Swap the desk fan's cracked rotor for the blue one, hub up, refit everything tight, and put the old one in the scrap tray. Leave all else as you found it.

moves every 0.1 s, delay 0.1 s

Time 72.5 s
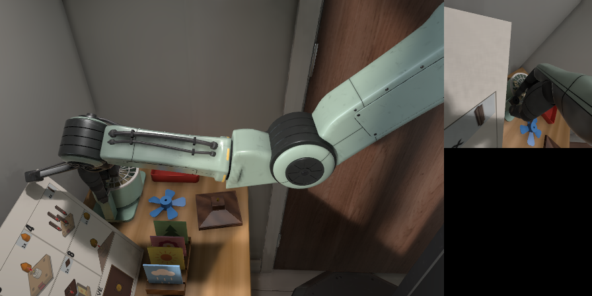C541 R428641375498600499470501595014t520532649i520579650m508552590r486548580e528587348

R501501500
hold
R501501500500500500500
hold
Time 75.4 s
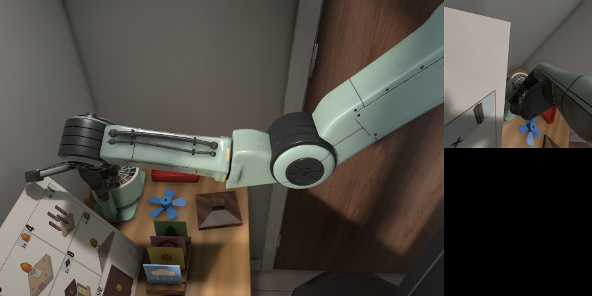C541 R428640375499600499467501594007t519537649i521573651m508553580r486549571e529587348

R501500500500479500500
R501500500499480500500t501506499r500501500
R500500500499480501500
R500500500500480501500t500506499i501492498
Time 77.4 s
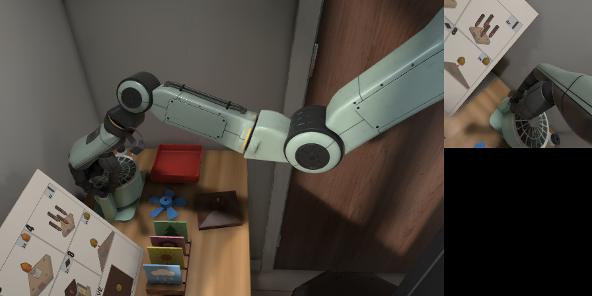C541 R429641377501600499402501481006t519538648i521574650m508554576r486552568e538594364

R500500500499482500500
R500499500500484500500
R500499500500486500500
R500499500500486500500
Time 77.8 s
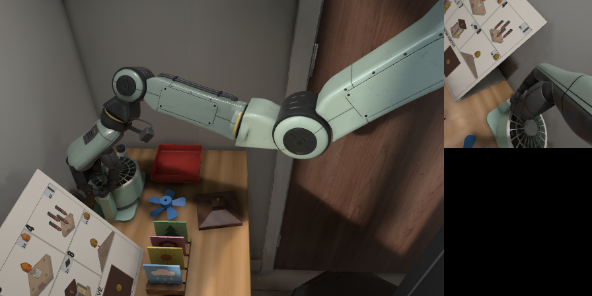C541 R428641377501600499411500455006t520538648i521574650m508554576r486552568e534589368

R500499500500486500500t500508498i502490497
R500500500499487500500t499507499i501491498
R500499500499487500500t499503500i501493499r500499501
R500499500500486500500m500500502r500499502
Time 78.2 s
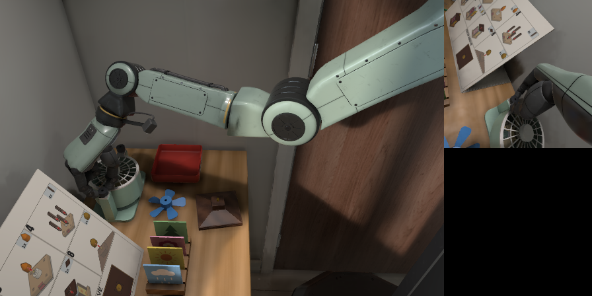C541 R428641377501600499422500437006t519538648i521574650m508554576r486552568e529583371

R500500500500490499500t500504499m500500503r500499503
R501500500500496499500r500499502
R501500501500499500500t500506498i501492497
Ri501490497m500500499r500500499
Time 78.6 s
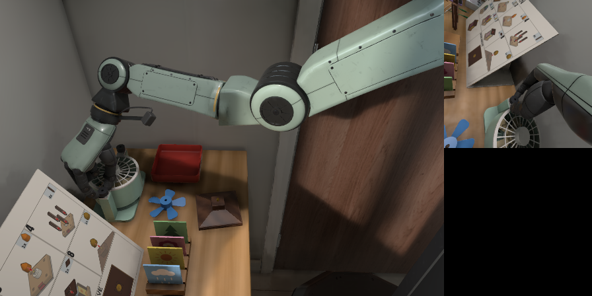C541 R428640377502600499432500426006t519538649i521574651m508553579r486551570e524578374

R500500500t501507498i502489497m500500498r500501498
R500499500t501508498i502488497r500501498
Rt501509498m500500498r500501498
Rt500508498
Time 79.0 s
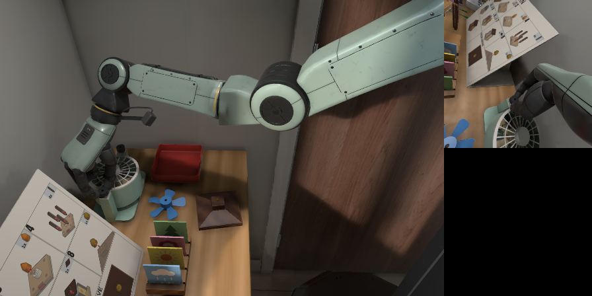C541 R428640377501600499433500426005t519539648i521573650m508554577r486551569e524578374

R501498500t501509497i502488496
hold
R500500500
Ri502489497
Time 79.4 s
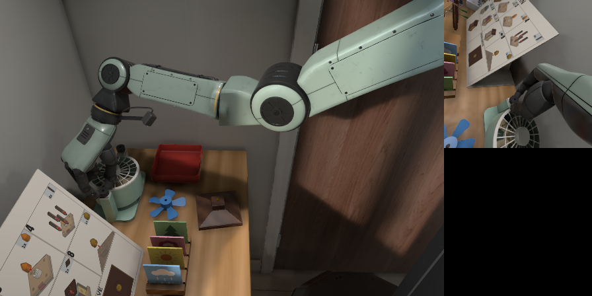C541 R428640377501600499433500426005t519538648i521572650m508554576r486552568e524578374

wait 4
Rt500508498i501491497
hold
hold
Rt501508499i501492498
R500499501t501505499i501495498
Ri500495499m500500502r500499502
Rm500500503r500499503
hold
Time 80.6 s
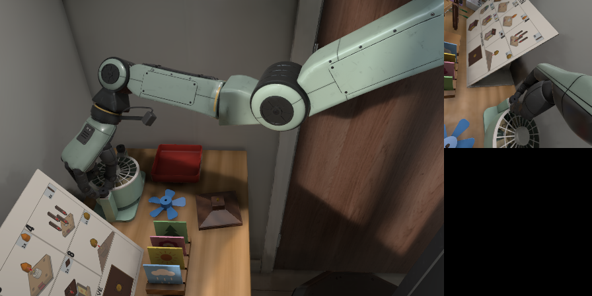C541 R428640377501600499433500426006t520538649i521573650m508553577r486551569e524578374

Rt500504499m500500502r500499502
hold
Rm500499501
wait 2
Rt500503499i500496499
Rt500501500i500499500
Rt500499500i500501500
hold
Rt500499500i500501500
Rt500499500i500501500
Rt500496500i499504500
Rt500495500i499506499m500500503r500499503
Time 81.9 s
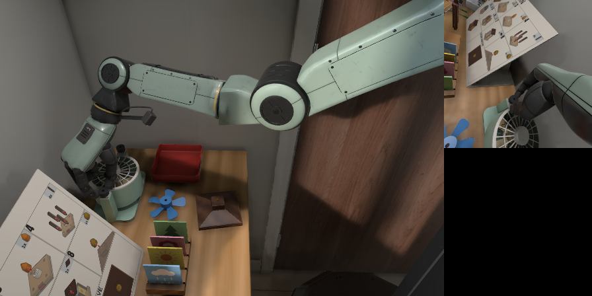C541 R428640377501600499433500426008t519536649i521575651m509553580r486550571e524578374

Rm500498504r500499506
Rt500499500m500498505r500499506
Ri500501500m500499504r500499505
hold
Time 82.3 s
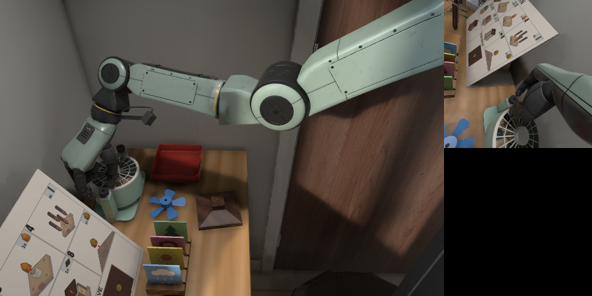C541 R428640377501600499433500426014t519532649i520580650m509551585r486549577e524578374

Rm499501502
Ri500499500m499501502
hold
Rm500501502
R500500500500502500500m500501502
R500500499500507500500
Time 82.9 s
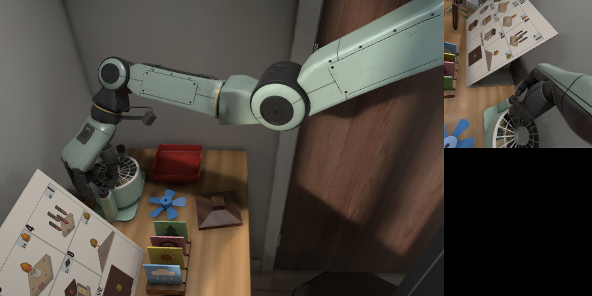C541 R428640377501600499432500426014t519532649i520580650m508552588r486548579e524578374

R501500499500511500500
R501500499500512500500
R501500500500513500500
R500500500500513500500
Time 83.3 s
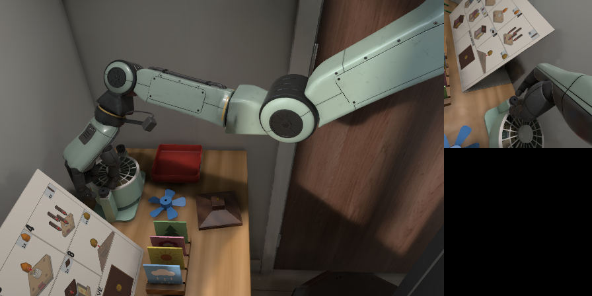C541 R428640377501600499421500439014t519532649i520580650m508552589r486548579e528583372

R500500499500512500500
R500500499500514500500
R501500499500517500500
R501500499501519500500
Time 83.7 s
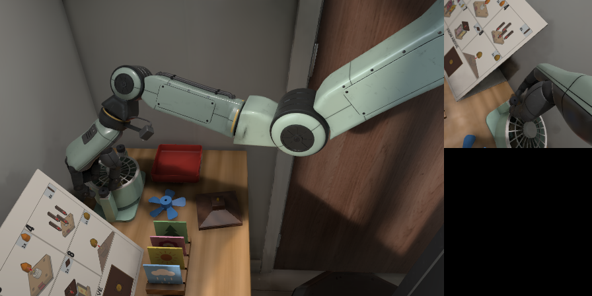C541 R428640376501600498410500457014t519532649i520580650m508552589r486548579e533588368

R501500499501521500500
R500500499500521500500
R500500499500519500500
R500500500501517500500
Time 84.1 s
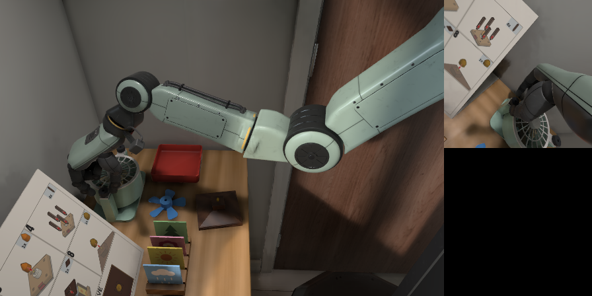C541 R429640376501600498401501488014t519532649i520580650m508552589r486548579e539594364

R500500500501516500500
R500500500500516500500
R500500499500516500500
R500500499501513500500
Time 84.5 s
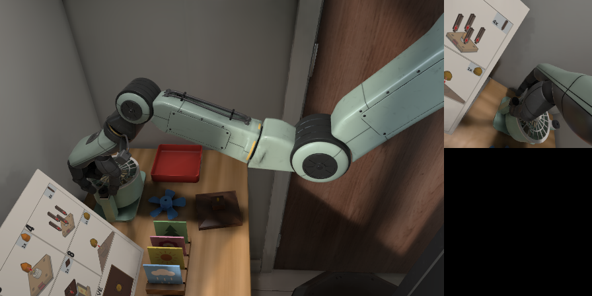C541 R428640376500600497401501513015t519532649i520580650m508552589r486548579e541596360

hold
hold
hold
hold
R500500500
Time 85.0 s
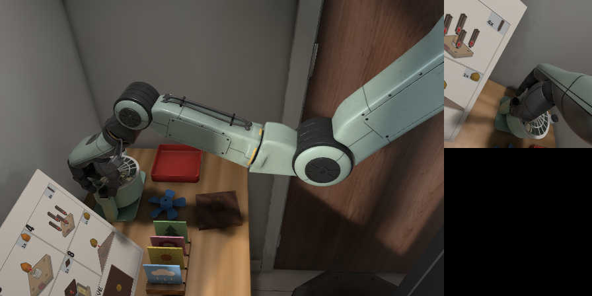C541 R428640375500600498402501521015t519532649i520580650m508552589r486548579e542597358

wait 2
Rt500503500i500497500
Rt500505500i500495500
hold
Rt500499500i501495500
Ri501495500
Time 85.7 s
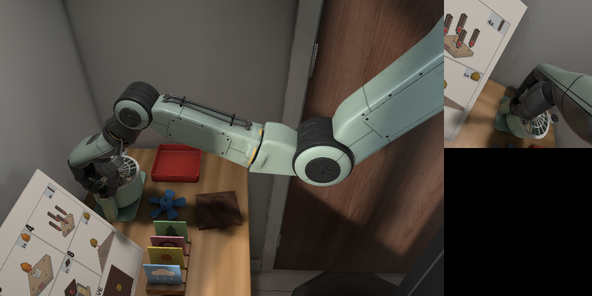C541 R429640375500600498402501521010t519534649i521576650m508552589r486548579e541597358

Ri500495500
Ri500495500
Rt500503500i500499500
Rt501507499i501496498m500500499r500501499
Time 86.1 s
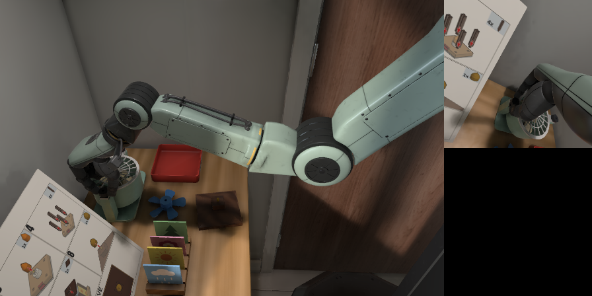C541 R428640375500600498402501521009t519533649i521571651m508552590r486548579e541597358

Rt501510498i501492497m500500496r500500497
Rt501511497i502490497r500500496
Rm500500496
Rt501511497m500500496r500500497
Ri501490497m500500496r500500497
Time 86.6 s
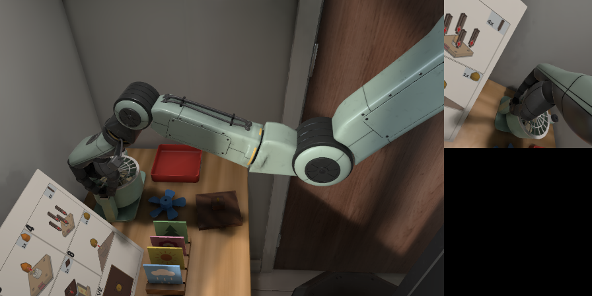C541 R428640375500600498402501521007t520535649i522571650m508553585r486548575e541597358

Rm500500496r500501497
Rm500500496r500501497
hold
Rm500500497r500501497
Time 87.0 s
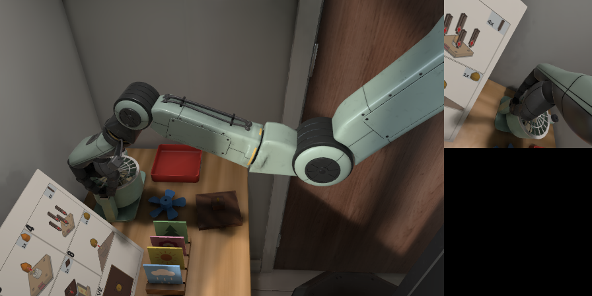C541 R428640375500600498402501521007t519535649i521571650m508553580r486549571e542597358

Rm500501497r500501497
hold
R500500500500496500500m500501498r500502498
R500500500500490500500
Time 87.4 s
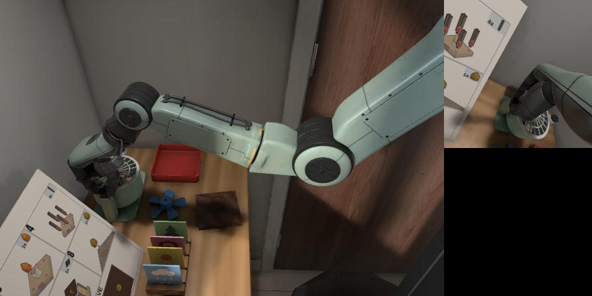C541 R428640375500600498402501520008t519535648i521571650m508554577r486550568e542597358

R500500500500485500500
R500500500500483500500
R500500500499483500500
R500500501499483500500
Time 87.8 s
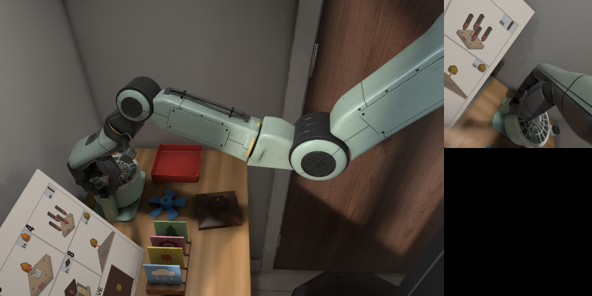C541 R429640375500600499400500498008t520535648i521571650m508554576r486552567e541596361

R500500501500482500500
R500500500500480500500
R500500501499479500500
R500500501499479500500
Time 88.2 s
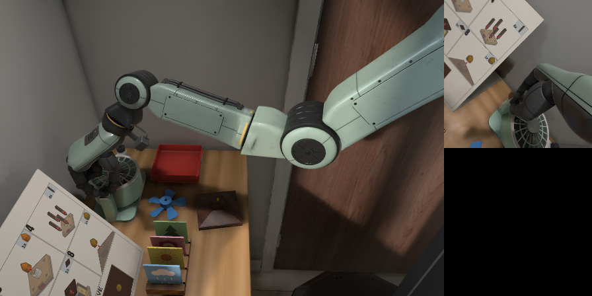C541 R429640376501600499405500469008t520535648i521571650m508554576r486552567e537593365

R500499501500482500500
R500499501500485500500
R500500501500486500500
R501500501500486499500
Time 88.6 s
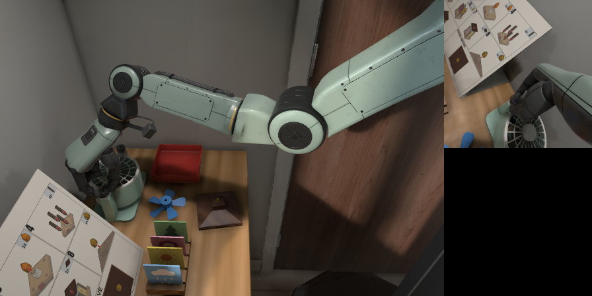C541 R428640376501600499417500444008t520535648i521571650m508554576r486552567e532587369

R501499500500486499500t499510498
R500500501500486500500
R500499501500489500500
R501499501500494500500
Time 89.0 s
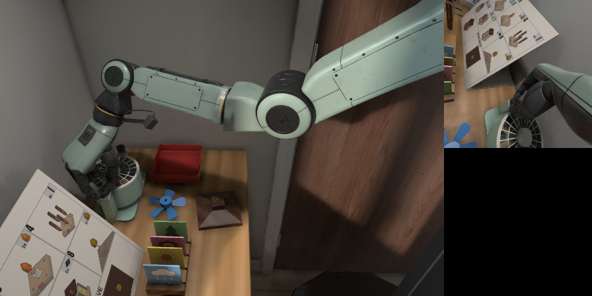C541 R429640376501600499430500428008t520536649i521571650m508554576r486552567e527581372

hold
hold
R500500500500500500500
R500499500
hold
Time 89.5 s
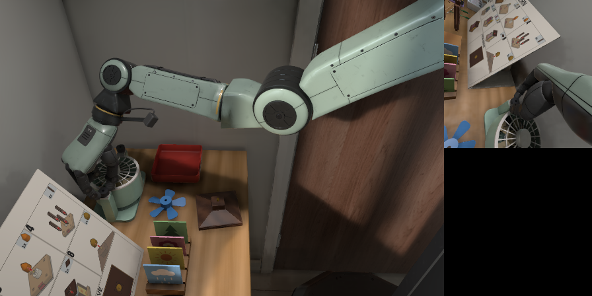C541 R429640376501600499433500426008t520536649i521571650m508554576r486552567e525579373

R500499501
R500498501
hold
R500500500
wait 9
R500499501
hold
hold
hold
hold
hold
hold
R500500500t500506498i501494498
Rt500501500i500499500
Rt500499500i500501500
hold
Rt500499500i500501500
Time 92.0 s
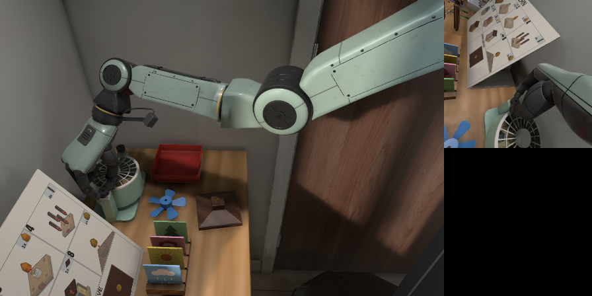C541 R429640376501600499433500426010t520534649i521573651m508554576r486552567e525579373

Rt500499500
Rt500496500i499504500
Rt500495500i499508499m500500502r500498505
Rt500497500m500498508r500498506
Rt500501500i500503500m500499506r500499506
Rm500499508r500499507
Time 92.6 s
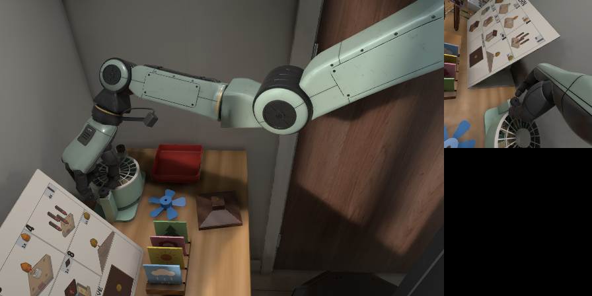C541 R429640376501600499433500426018t519530649i520580650m508553579r486550571e525579373

Rt500502500i500499500m500500506r500499506
Rm500500506r500499505
Rm500500503
Rm500500502
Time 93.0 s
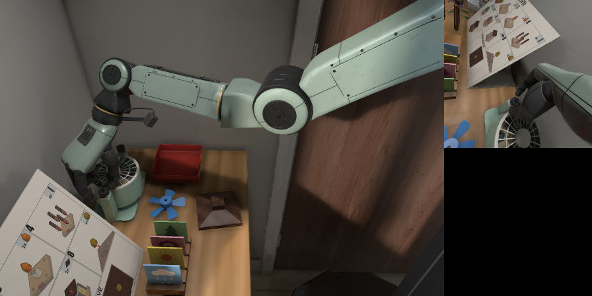C541 R429640376501600499433500426015t520532649i521580650m508552587r486549579e525579373

hold
R500500500500502500500
R500500500500508500500
R501500500500512500500
R501500500500513500500
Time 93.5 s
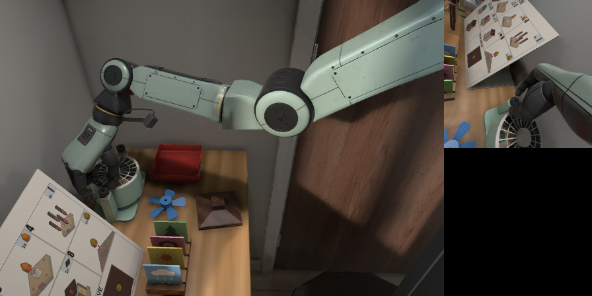C541 R429640376501600499429500430015t520532649i521580650m508552589r486549580e527581372

R501500500500514500500
R500500500500514500500
R500500500500513500500
R500500500500515500500
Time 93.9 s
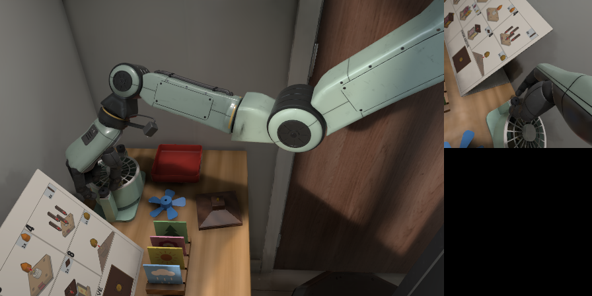C541 R429640376501600498416500446015t520532649i521580650m508552589r486549580e532587369

R501500499500519500500
R501500499501520500500
R501500500501520500500
R500500500500519500500
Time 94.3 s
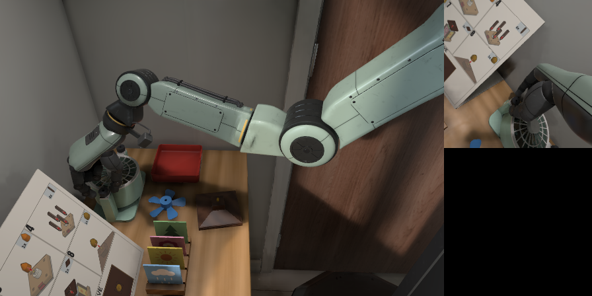C541 R429640376501600498404500471015t520532649i521580650m508552589r486549580e538593365

R500501500500518500500
R500500500501517500500
R500500499501517500500
R500499500500517500500
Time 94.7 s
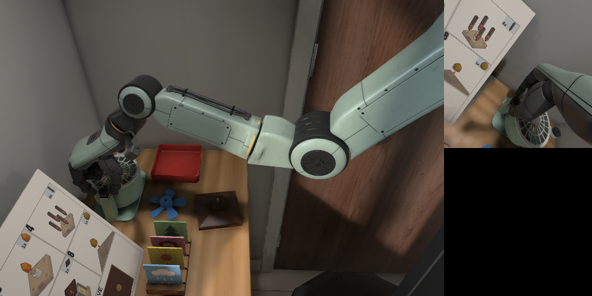C541 R429640375500600498400500499015t520532649i521580650m508552589r486549580e541596361

R500500500500516500500
R500501500501516500500
R500500499501516500500
R500499499500516500500
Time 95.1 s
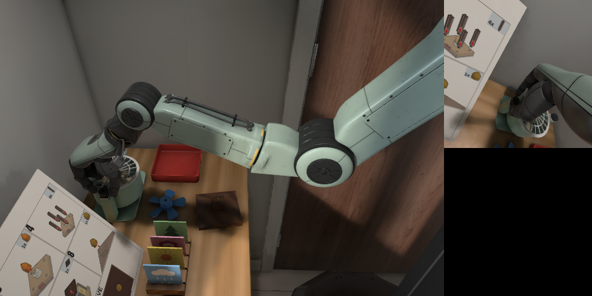C541 R429640375500600498403500525015t520532649i521580650m508552589r486549580e542597357

R500500500500517500500
R500500500501517500500
R500500500501517499500
R499500499500519499500
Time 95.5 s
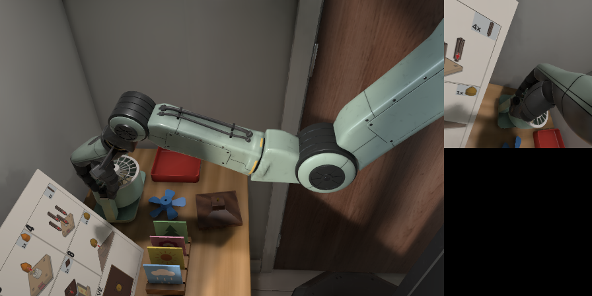C541 R429640375499600498413500549015t520532649i521580650m508552589r486549580e542597354

R500500500500520500500
R500500500501521500500
R500500500501521499500
R500500499500520499500
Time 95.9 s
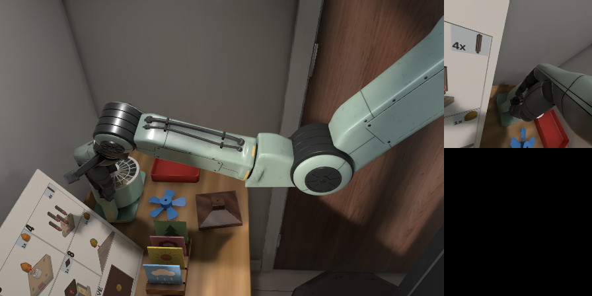C541 R429640375499600499432500573015t520532649i521580650m508552589r486549580e538595351

R499499500500519500500
R500500500501519500500
R500500500501519500500
R500500500500514499500
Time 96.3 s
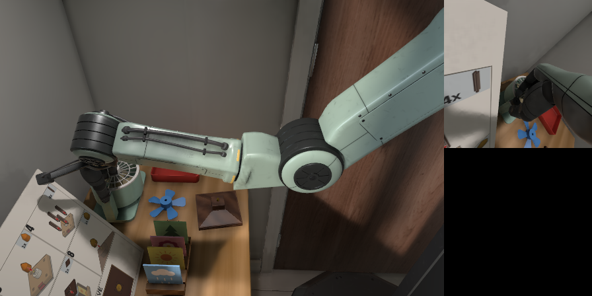C541 R428640375498600499457500591015t520532649i521580650m508552589r486549580e531590348

R500499499500506499500
hold
R500500500
hold
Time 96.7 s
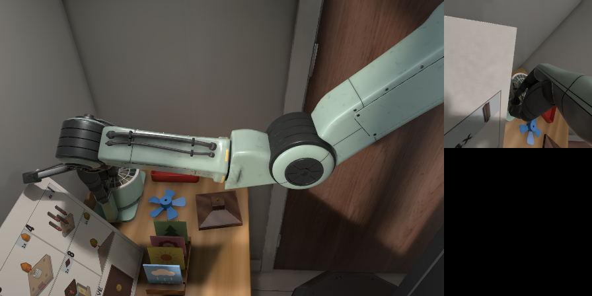C541 R428640375499600500470500595015t520532649i521580650m508552589r486549580e528587347

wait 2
Rt500503500i500498500
Rt500506500i500496500
Ri500495500
Rt500505500i501495500
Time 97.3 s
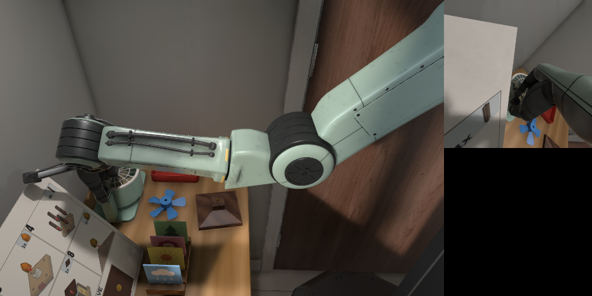C541 R428640375499600500469500595012t520534649i521578650m508552589r486549580e528586347

Rt500500499i501495500
Rt500502499i500499499
Rt500506498i500495498m500500499r500500499
Rt501511498i501492498m500500496r500500496
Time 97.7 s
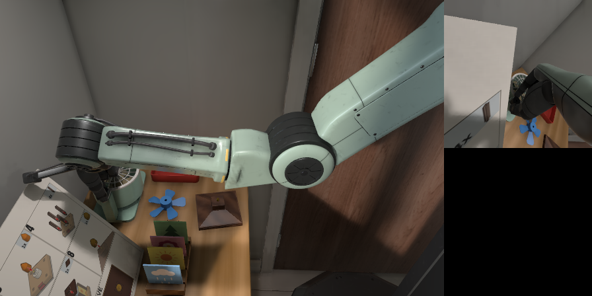C541 R428640375499600500469500595009t520536649i521575650m508552589r486549580e528587347

Rt501512497i502491497
Rm500500496r500500496
Ri501491497m500500496r500500497
Rm500500496r500500497
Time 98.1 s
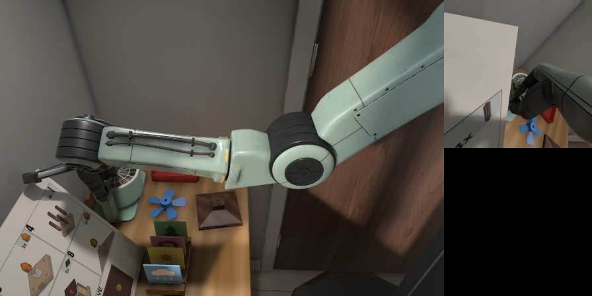C541 R428640375499600500469500595006t520538648i522574649m508552585r486549575e528587347

Rm500500496r500501497
hold
Rm500500496r500501497
hold
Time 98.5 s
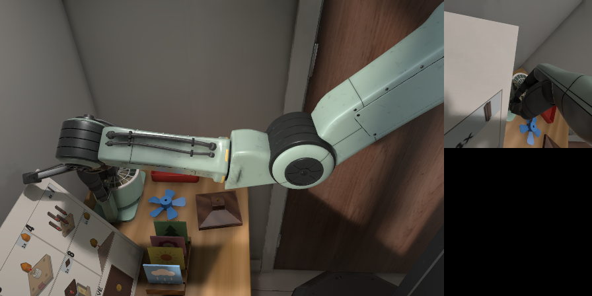C541 R428640375499600500469500595006t520538648i521574649m508553580r486550572e528587347

Rm500501497r500501497
hold
hold
R500499501500498500500
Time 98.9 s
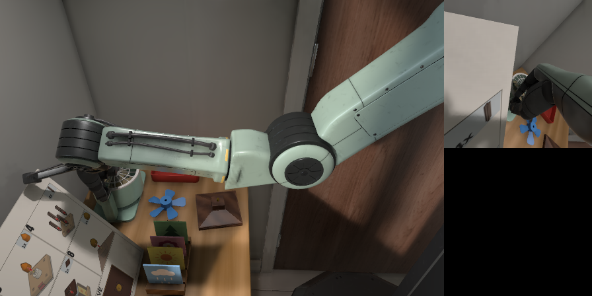C541 R428640375499600500469500595007t520538648i521574649m508553577r486551568e528587347

R500499501500491500500
R501500500500483500500
R501499500500480501500
R501499500500480501500
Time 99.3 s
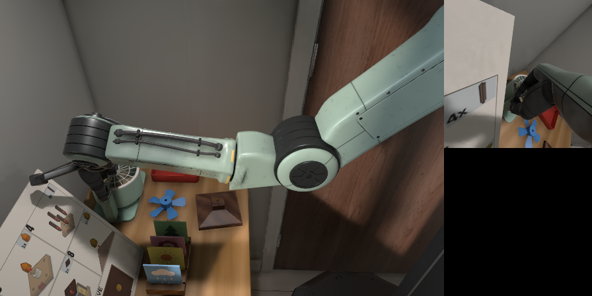C541 R428640375499600500457500590007t520538648i521574649m508554577r486551568e531590348

R500500500500480500500
R500500500499480500500
R501500500499480500500
R501499501500480500500
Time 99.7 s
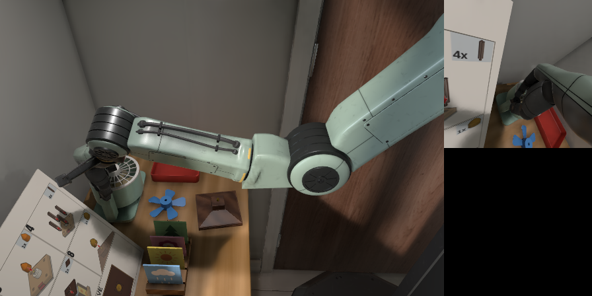C541 R429640374499600499432500573007t520538648i521574649m508554577r486551568e537594351

R500500500500480501500
R500500500500480501500
R501499500499481500500
R500500501499482500500
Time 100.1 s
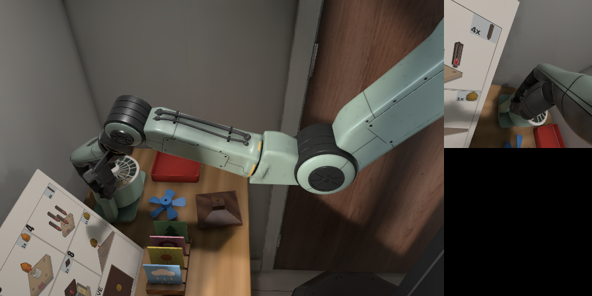C541 R429640375499600499413500549007t521538648i521574649m508554577r486551568e541597354

R500500501500483501500
R500499500500484501500
R500499500499484500500
R500499500499484500500t499510498m500501499r500501499
